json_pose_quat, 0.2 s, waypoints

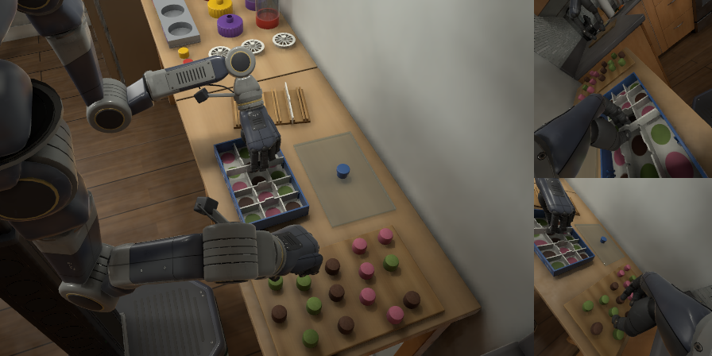R 378 -260 163, 0 0 -100, 92 39 0, 18, tips 15 24 124, 15 70 125, 6 43 74, -10 40 66, -21 39 60. L 415 68 45, 1 -7 -100, -9 99 -7, 1, tips 15 -38 124, 24 -53 126, 7 -54 126, -10 -41 64, -21 -39 57. Base. Camera 249 -578 852, 18 59 -79, 96 -29 0
{"right": {"position": [0.378, -0.260, 0.163], "rotation": [0.001, -0.553, -0.833, 0.000], "gripper": 0.018, "thumb": [0.015, 0.024, 0.124], "index": [0.015, 0.070, 0.125], "middle": [0.006, 0.043, 0.074], "ring": [-0.010, 0.040, 0.066], "little": [-0.021, 0.039, 0.060]}, "left": {"position": [0.415, 0.068, 0.045], "rotation": [0.003, -0.046, 0.998, -0.035], "gripper": 0.001, "thumb": [0.015, -0.038, 0.124], "index": [0.024, -0.053, 0.126], "middle": [0.007, -0.054, 0.126], "ring": [-0.010, -0.041, 0.064], "little": [-0.021, -0.039, 0.057]}, "base": [0.000, 0.000, 0.000]}

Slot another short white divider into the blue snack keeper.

{"right": {"thumb": [0.015, 0.024, 0.125]}, "left": {"gripper": 0.000, "thumb": [0.015, -0.041, 0.124], "index": [0.024, -0.051, 0.125], "middle": [0.007, -0.053, 0.125]}}
